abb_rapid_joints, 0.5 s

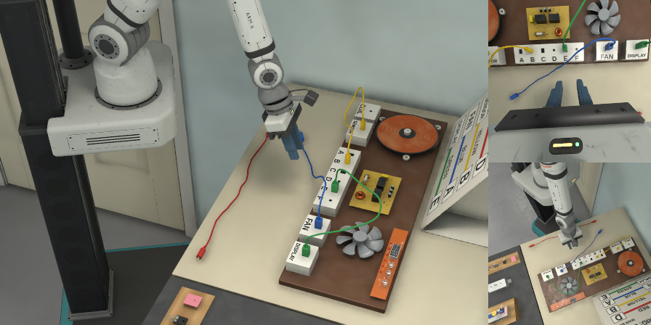R joints 29 29 135 -33 -2 29, 442 -206 161, 28 -13 -95, -42 -91 0, 27. Torso joints 614. Base. Camera 227 -1627 1399, 5 75 -66, 99 -10 -4
MoveAbsJ [29.0,28.6,135.1,-33.5,-2.3,29.2], vmax, fine, tool0;
g_MoveTo 26.9;
Set_torso [614.3];
Set_base [0.0,0.0,0.0];

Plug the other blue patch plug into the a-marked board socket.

MoveAbsJ [29.6,33.2,139.2,-58.7,-21.7,23.0], vmax, fine, tool0;
Set_base [-0.2,0.0,0.0];
